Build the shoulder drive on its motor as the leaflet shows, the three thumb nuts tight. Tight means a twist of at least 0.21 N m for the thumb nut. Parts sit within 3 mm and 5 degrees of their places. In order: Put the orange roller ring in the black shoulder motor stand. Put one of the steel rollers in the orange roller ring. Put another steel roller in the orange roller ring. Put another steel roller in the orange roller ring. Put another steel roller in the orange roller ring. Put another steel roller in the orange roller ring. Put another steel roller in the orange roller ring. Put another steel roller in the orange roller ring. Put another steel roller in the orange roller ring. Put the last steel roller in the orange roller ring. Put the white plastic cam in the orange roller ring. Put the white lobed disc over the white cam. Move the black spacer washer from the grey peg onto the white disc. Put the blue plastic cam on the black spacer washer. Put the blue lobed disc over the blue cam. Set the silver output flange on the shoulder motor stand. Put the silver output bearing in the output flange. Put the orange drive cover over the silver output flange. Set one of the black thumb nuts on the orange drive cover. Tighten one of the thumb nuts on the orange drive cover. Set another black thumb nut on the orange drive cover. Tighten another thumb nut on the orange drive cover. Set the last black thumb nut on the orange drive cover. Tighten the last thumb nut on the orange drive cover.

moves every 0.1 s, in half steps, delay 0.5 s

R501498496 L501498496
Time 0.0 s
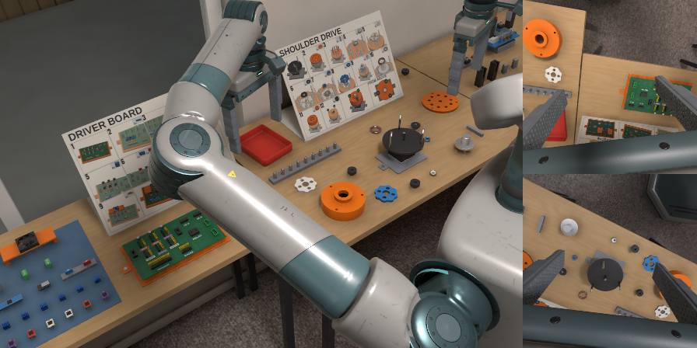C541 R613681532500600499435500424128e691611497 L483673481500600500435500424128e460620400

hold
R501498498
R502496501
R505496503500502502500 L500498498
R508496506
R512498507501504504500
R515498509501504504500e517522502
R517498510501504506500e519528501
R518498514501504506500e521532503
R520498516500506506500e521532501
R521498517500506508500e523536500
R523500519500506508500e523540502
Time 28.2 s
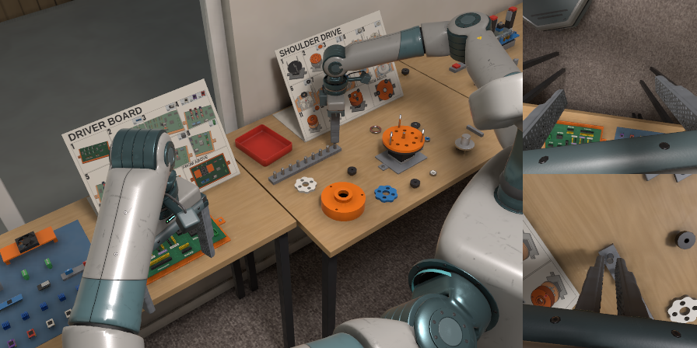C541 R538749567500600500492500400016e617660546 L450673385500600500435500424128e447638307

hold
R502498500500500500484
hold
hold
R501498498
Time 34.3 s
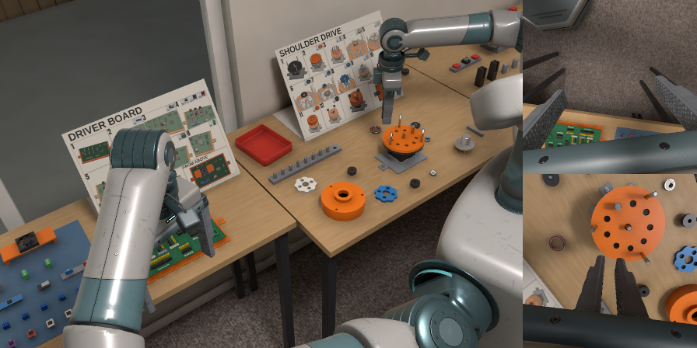C541 R568731560501600500490500401016e650654541 L450673386500600500435500424128e447638307

R403572506e389530503
R435566504e426534500
R466556502e452530500
R486540501
hold
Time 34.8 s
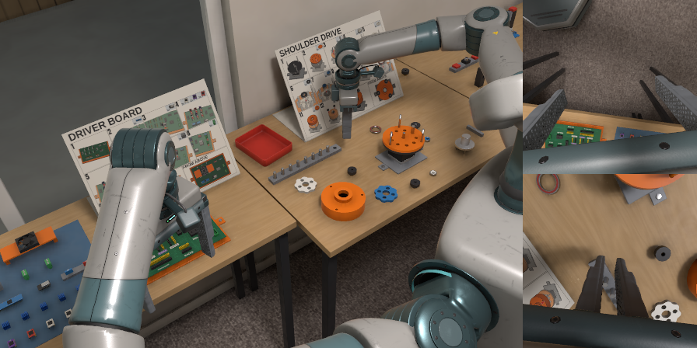C541 R540744562501600500492500400016e621656546 L450673386500600500435500424128e447638307

R500508500500500502484
hold
R502500500
hold
hold
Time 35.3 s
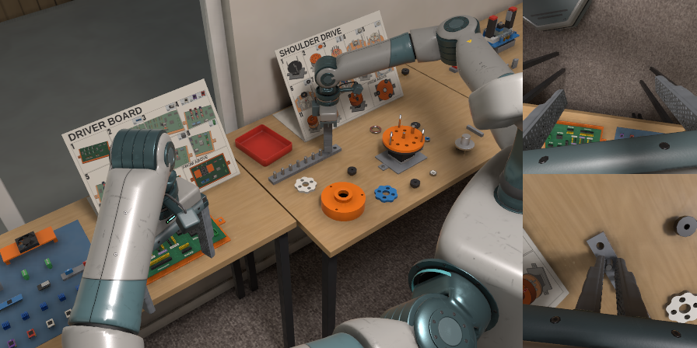C541 R532755563501600500492500400016e611661546 L450673386500600500435500424128e447638307

hold
R502478500
R506456499
R520424499500502500500
R543404498500504500500
R581400496500510500500e584458497
R616408496500516500500e618464493
R641416495498520499500e635470487
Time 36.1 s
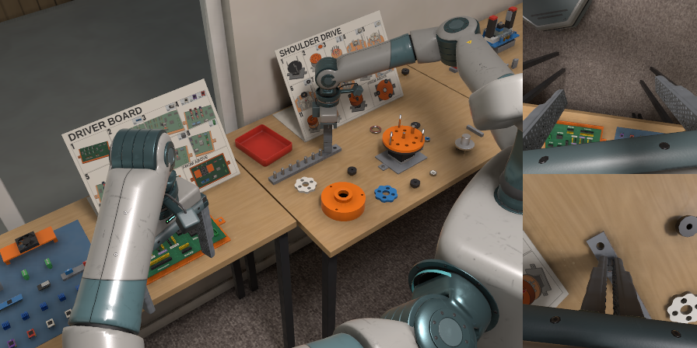C541 R532754563500600500492500400009e612660546 L450673386500600500435500424128e447638307

R653422495498524499500
R655424494498526499500
R655426492500526498500
R651428493500524498500
R645436493500520498500
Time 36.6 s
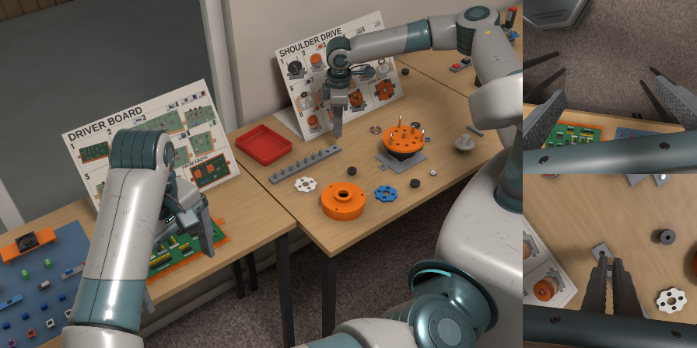C541 R544737563499600501486501401009e630653545 L450673385500600500435500424128e447638307

R620466495498514499500
R592502496498510499500
R555546498
R529578499
R512584497
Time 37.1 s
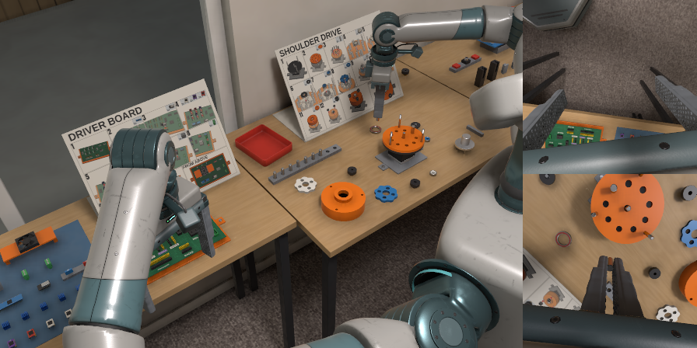C541 R574722562499600501470501405009e659654538 L450673386500600500435500424128e447638307

R506570499e500508500
R501542498
hold
hold
hold
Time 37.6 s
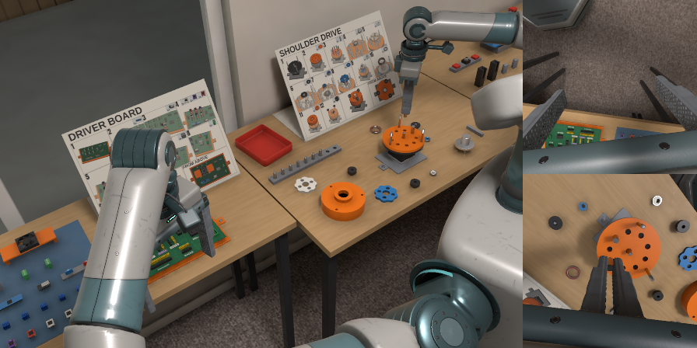C541 R588727562500600499465500406009e669660535 L450673386500600500435500424128e447638307

hold
hold
R501498498
R501500498
R501504498
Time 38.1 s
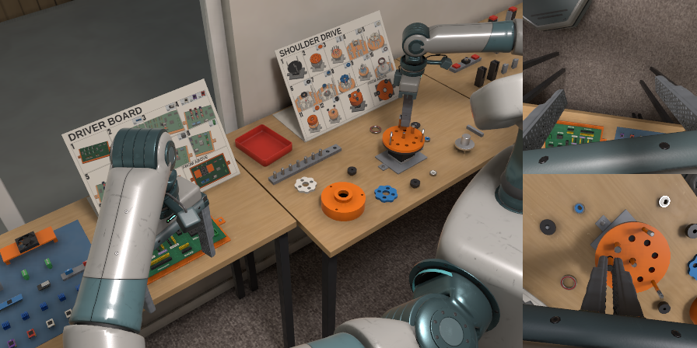C541 R588734561500600500465500406009e669660534 L450673386500600500435500424128e447638307

R501508498
R502510500
R502512500
R501512498
R501512498
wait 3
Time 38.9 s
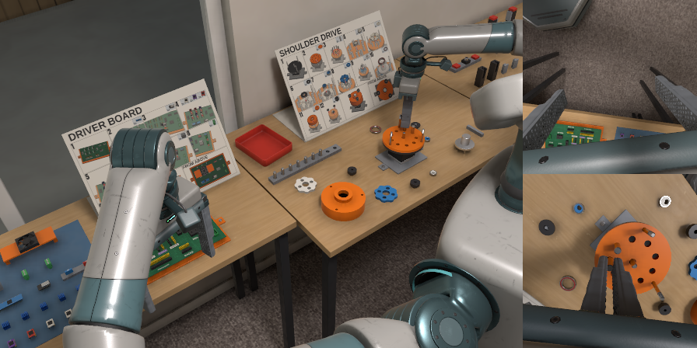C541 R589736561500600500465500406009e669660535 L450673386500600500435500424128e447638307

R501502498500500500510
R501502498500500500507
hold
hold
R500484498
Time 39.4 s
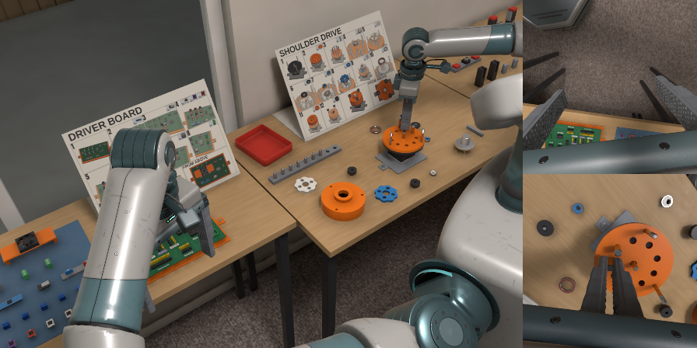C541 R589737561500600500465500406009e669661535 L450673386500600500435500424128e447638307

R500464500
R500436498
R498412499
R483414496500498500500
R458438496500496500500
R422478495500492498500
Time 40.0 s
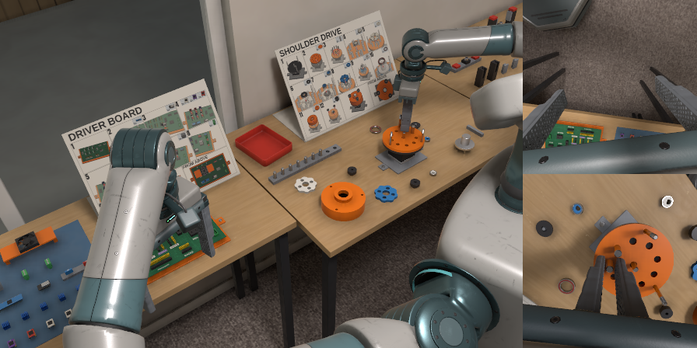C541 R589737561500600500465500406016e669661535 L450673386500600500435500424128e447638307

R387518495500486498500e393468541
R362546493500480500500e369472545
R350562492500474500500e352480543
R345568491502470501500e344490537
R343570492502468501500e339502530
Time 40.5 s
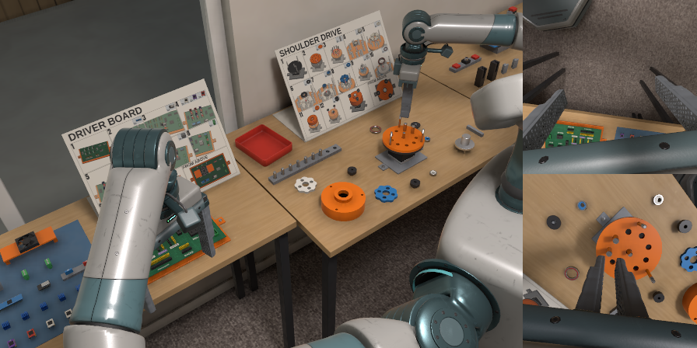C541 R585723561499600500466500406016e665657536 L450673386500600500435500424128e447638307

R343572492502470501500e334508521
R343572492500472502500
R358574492500476502500
R383576494500482502500
R419574496500488502500
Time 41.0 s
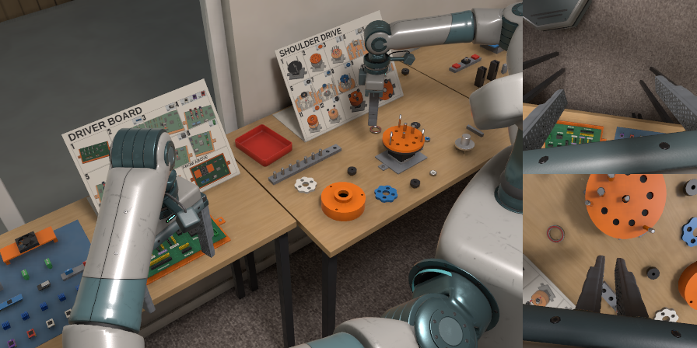C541 R558733561501600499480500402016e637653544 L450673386500600500435500424128e447638307

R454564497
R479546499
R494526500503498503500
R500510500502498501484
hold
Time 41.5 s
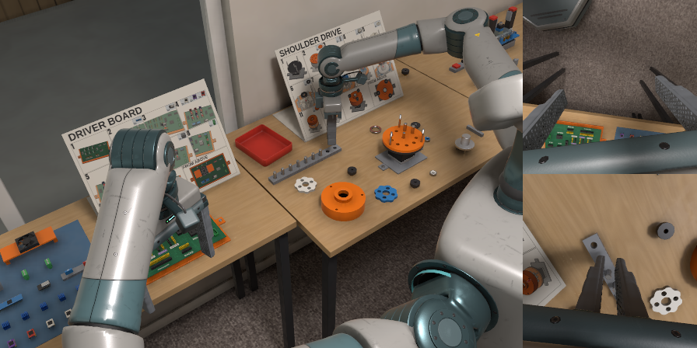C541 R530747559501600499497499400016e609658546 L450673386500600500435500424128e447638307

hold
hold
hold
hold
hold
